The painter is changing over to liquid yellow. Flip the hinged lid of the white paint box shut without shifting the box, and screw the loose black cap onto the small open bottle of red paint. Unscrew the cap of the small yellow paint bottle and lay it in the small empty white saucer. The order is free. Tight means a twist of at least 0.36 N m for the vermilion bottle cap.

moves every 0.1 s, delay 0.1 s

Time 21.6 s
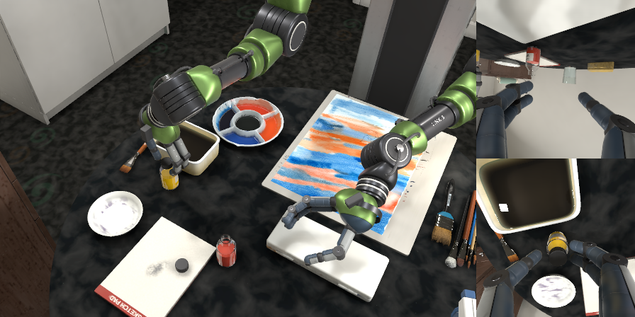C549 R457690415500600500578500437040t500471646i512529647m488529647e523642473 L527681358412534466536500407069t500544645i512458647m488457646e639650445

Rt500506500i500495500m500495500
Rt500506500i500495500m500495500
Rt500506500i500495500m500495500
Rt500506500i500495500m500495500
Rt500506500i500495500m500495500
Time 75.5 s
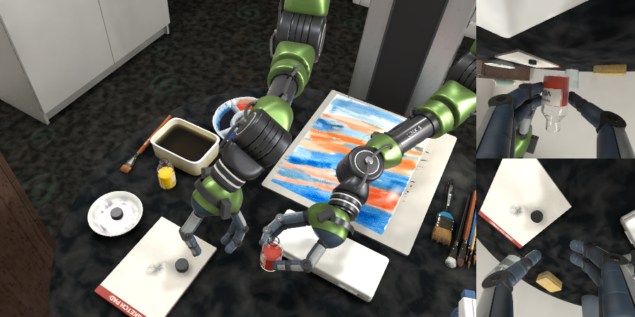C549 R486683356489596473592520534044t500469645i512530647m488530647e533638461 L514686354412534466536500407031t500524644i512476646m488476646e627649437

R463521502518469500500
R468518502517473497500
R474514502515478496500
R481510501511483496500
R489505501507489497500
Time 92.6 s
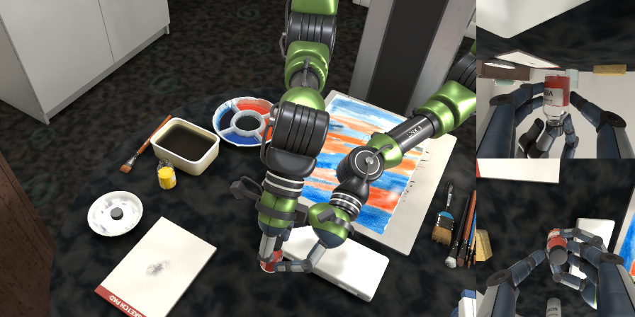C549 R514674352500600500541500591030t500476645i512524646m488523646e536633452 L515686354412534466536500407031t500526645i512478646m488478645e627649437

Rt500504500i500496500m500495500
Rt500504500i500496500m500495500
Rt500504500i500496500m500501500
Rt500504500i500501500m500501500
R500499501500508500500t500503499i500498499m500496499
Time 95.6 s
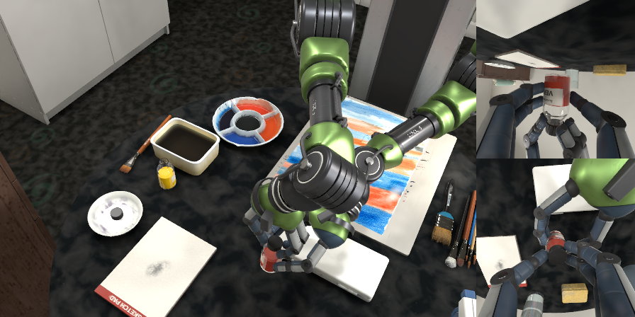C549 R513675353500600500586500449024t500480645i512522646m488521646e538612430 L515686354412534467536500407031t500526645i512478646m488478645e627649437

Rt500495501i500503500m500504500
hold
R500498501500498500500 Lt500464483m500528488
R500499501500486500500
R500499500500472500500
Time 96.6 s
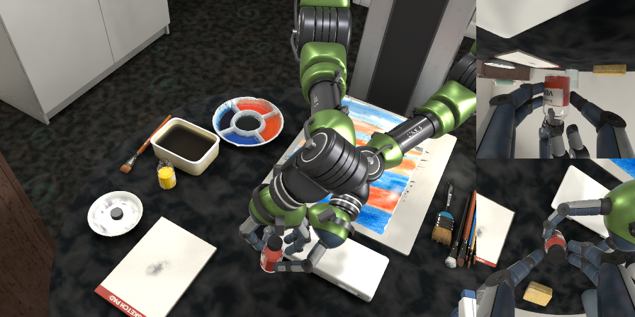C549 R514675352501600501600499508037t500473646i512526646m488526646e540622438 L515686354412534466536500407031t500526645i512478646m488478645e627649437

R500499500499451501500
R500499500499458500500
R500499500499466500500
R500499501499478500500
hold
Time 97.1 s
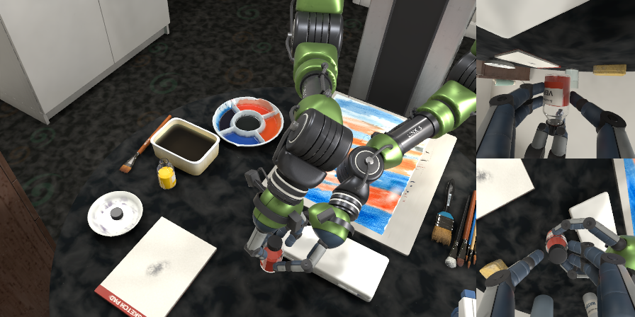C549 R514675352500600500576500564037t500473646i512526646m488526646e539630448 L515686354412534466536500407031t500526645i512478646m488478645e627649437

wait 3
R501499501
hold
hold
Rt500505500i500496500m500495500
hold
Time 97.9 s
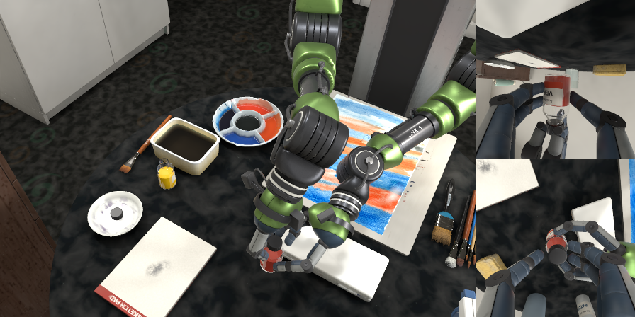C549 R514675352500600500572500569037t500473646i512526646m488526646e538632449 L515686354412534466536500407031t500526645i512478646m488478645e627649437

Rt500505500i500496500
Rt500505500i500496500m500495500
Rt500505500i500496500m500495500
Rt500505500i500496500
Rt500505500i500496500m500495500
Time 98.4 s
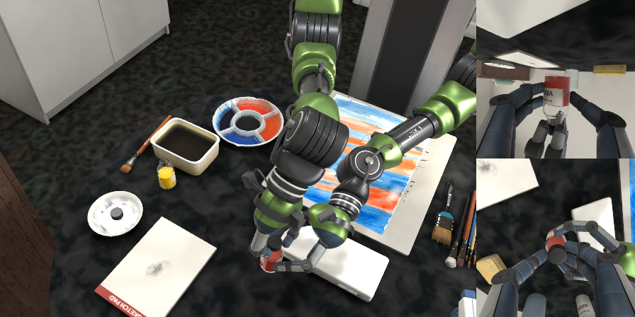C549 R514675352500600500572500569022t500481646i512521646m488519646e538632449 L515686354412534466536500407031t500526645i512478646m488478645e627649437

Rt500501500i500501500m500495500
Rt500502499i500499500m500499500
Rt500515493i500488496m500490496
Rt500526487i500479492m500482492
Rt500523489i500481493
Rt500525487i500479491m500480491
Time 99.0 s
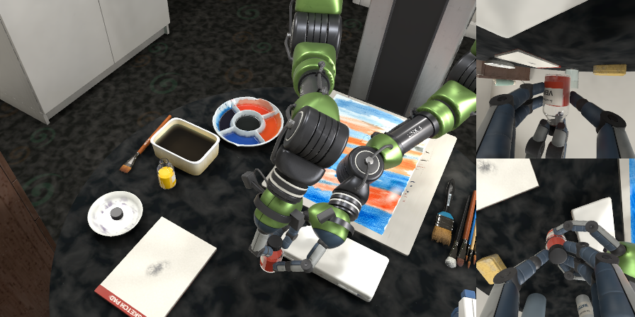C549 R514675352500600500572500569017t500484644i512520646m488516646e538632449 L515686354412534466536500407031t500526645i512478646m488478645e627649437

Rt500527486i500476490m500478490
R500499501500501500500t500532481i500472487m500474487
R500499501500508500500t500533480i500470486m500473486
R500499501500516500500
R500498501500523500500m500475487
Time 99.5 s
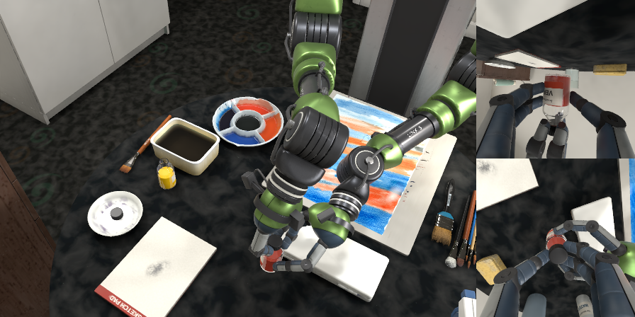C549 R514675352500600500574500568015t500485644i512520646m488515645e538631449 L515686354412534467536500407031t500526645i512478646m488478645e627649437

R499498502500526501500
R499498502500526501500
R499499502500522501500
R500498501500515500500
hold
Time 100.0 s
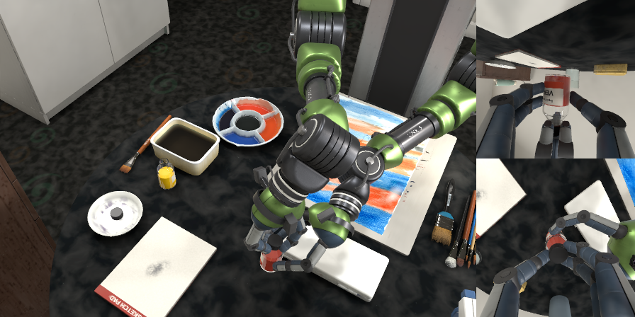C549 R514675352500600500590500544014t500485644i512520646m488513645e539628445 L515686354412534467535500406031t500526645i512478646m488477645e627649437

R500498501500504500500
hold
hold
hold
hold
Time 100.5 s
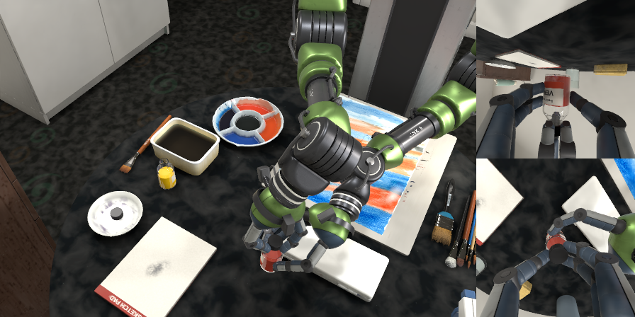C549 R513675352500600500594500535014t500485644i512519646m488514645e540627444 L515686354412534467535500406031t500526645i512478646m488478645e627649437

hold
hold
hold
R500498502500507500500t500531481i500470485m500475488
R499498502500513500500
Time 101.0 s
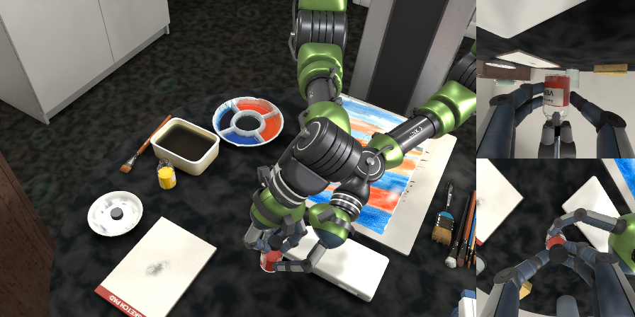C549 R513675352500600500594500535014t500485644i512519646m488514645e540627444 L515686354412534467535500406031t500526645i512478646m488478645e627649437

R499498502500517500500
R500498502500516500500
R500498501500512500500
hold
hold
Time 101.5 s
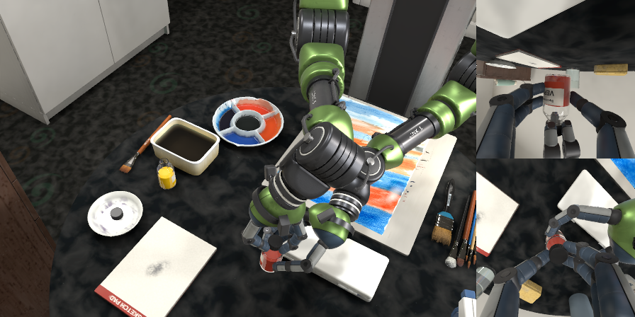C549 R513675352500600500598500518014t500486643i512519646m488515646e540625441 L514686354412534467535500406031t500526645i512478645m488478645e627649437

hold
hold
R500498502499509500500
R499498502499516500500
R499498502500516500500
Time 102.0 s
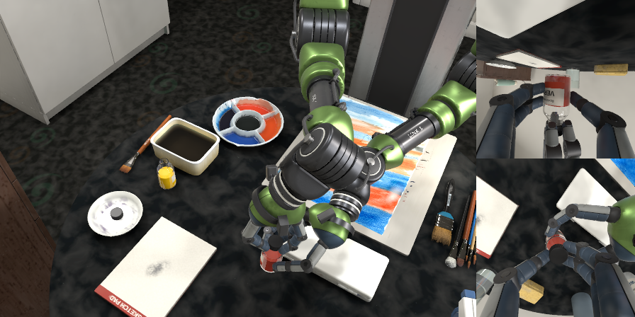C549 R513675352500600500599500513014t500486643i512519646m488515646e540625441 L514686354412534468535500406031t500527645i512478645m488478645e627649437

hold
Rt500530483m500473487 Li500527489m500527489
hold
hold
Lt500471488i500521492m500521492
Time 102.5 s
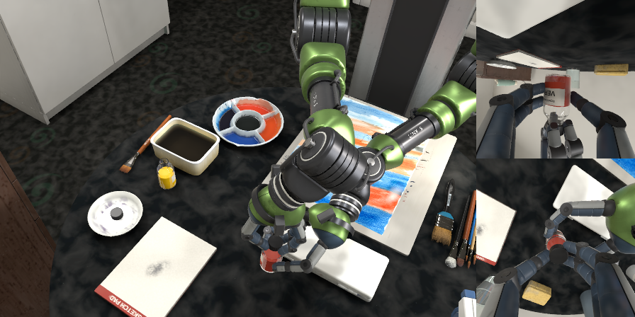C549 R513675352500600500600500503015t500486643i512519646m488516646e540623439 L514686354412534468534500406031t500527645i512479645m488478645e627649437

Lt500490497i500507498m500507498
Lt500501500i500499500m500499500
Lt500502500i500498501m500498500
Lt500503500i500497501m500497500
Ri500469484m500474486 Lt500503500i500496500m500497500
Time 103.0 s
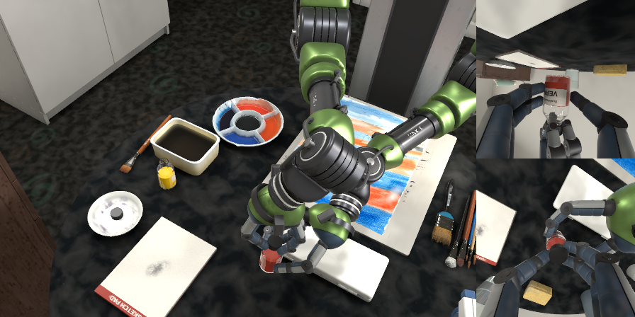C549 R513675352500600500600500502015t500486643i512520646m488515646e539623439 L515686354412534467535500406036t500529646i512477645m488476645e627649437

Lt500512500i500485501m500486501
Lt500514500i500479501m500482501
Lt500511500i500484501m500485501
Li500492500
hold
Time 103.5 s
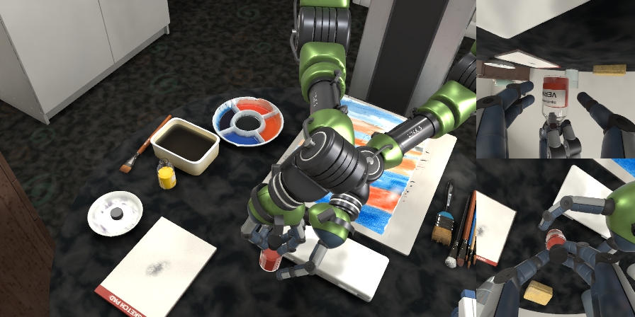C549 R513675352500600500600500502014t500485644i512519646m488515645e539623438 L515686354412534466536500407068t500543646i512457647m488459646e627649437

hold
L502498502
L514494507
R498500502 L528489512
R487504509500496500500 L535486515
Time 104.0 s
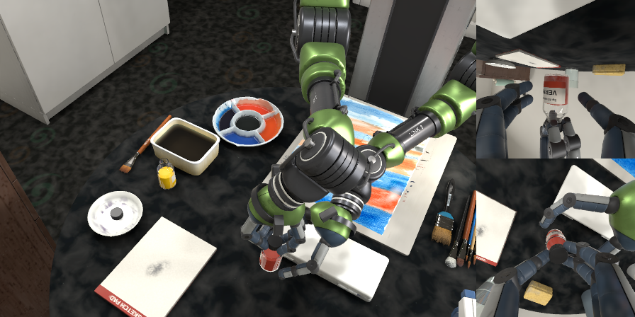C549 R513675352500600500600500502014t500485644i512519646m488515645e539622438 L517685354412534466536500407069t500544646i512457646m488458647e628649438

R473510516500492500500 L534486514
R458516523499488500500 L523490510
R450521527499486500500
R453525525499487500500
R463528520500490501500
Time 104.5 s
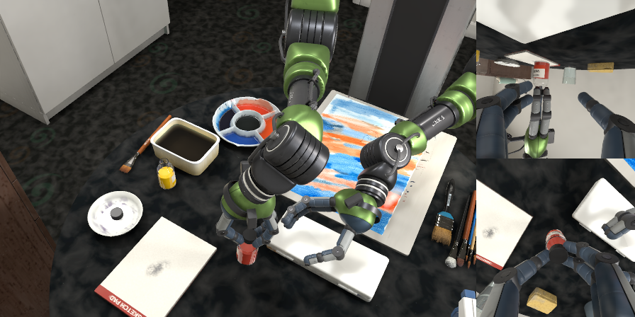C549 R500680359501600500599499515014t500485644i512519646m488515645e535628445 L527681358412534466536500407069t500544646i512457646m488458646e638650444

R477527513500494501500
R490523507
R497515503
Rt500530484i500468483m500474487
hold
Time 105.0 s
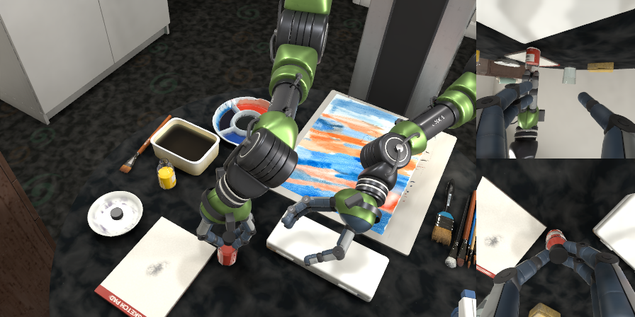C549 R492690363500600500598500522014t500485644i512519646m488514645e532632451 L527681358412534466536500407069t500544646i512457646m488458646e639650445

L500499501
hold
hold
hold
hold
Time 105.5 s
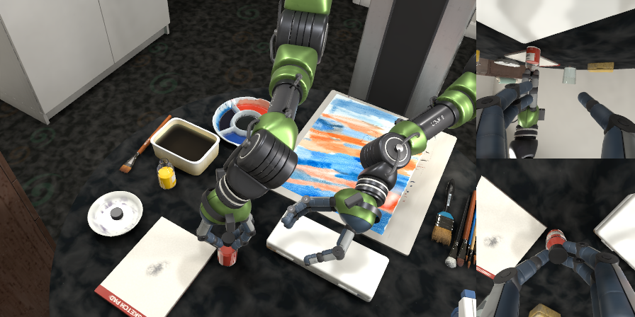C549 R492690363500600500598500522015t500485644i512519646m488514645e532632451 L527681358412534466536500407069t500544646i512457646m488458646e639650445

hold
hold
Rt500516493i500483493m500487494 L506495503
R501497501t500501500i500499500m500499500 L511490505
R501481502t500499500i500501500m500501500 L517485508
R502463505498500501500t500498500i500503500m500503500 L520481509
